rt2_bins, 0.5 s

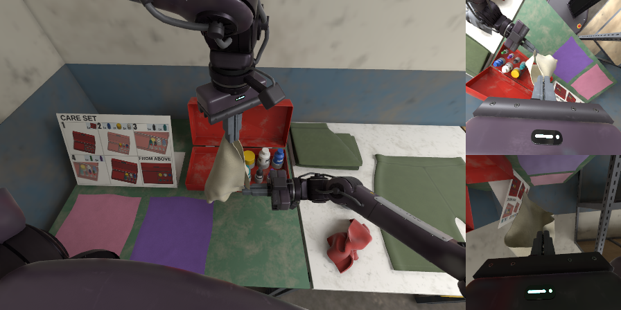R 421 72 213, -26 96 -9, -97 -26 0, 2. L 407 110 451, 0 0 -100, -76 65 0, 2. Base. Head 17 52. Camera 128 22 758, 59 18 -79, 30 -96 0

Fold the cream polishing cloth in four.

0 128 128 128 128 128 128 255 128 128 128 128 128 128 255 128 128 128 128 128
